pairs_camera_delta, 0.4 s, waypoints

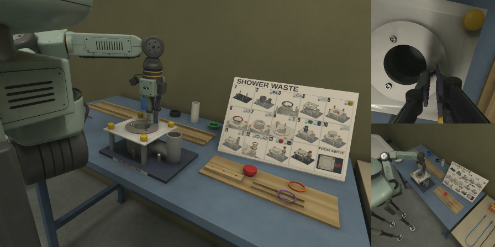R -121 -16 777, -7 92 37, 35 -33 88, 8. Base. Camera 1252, 7 -93 -37

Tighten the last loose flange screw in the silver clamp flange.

position x=-5 y=+2 z=-3 rotation rx=-3.9 ry=+50.0 rz=+20.1 grip=-8 | base forward=+0 left=+0 turn_left=+0.0
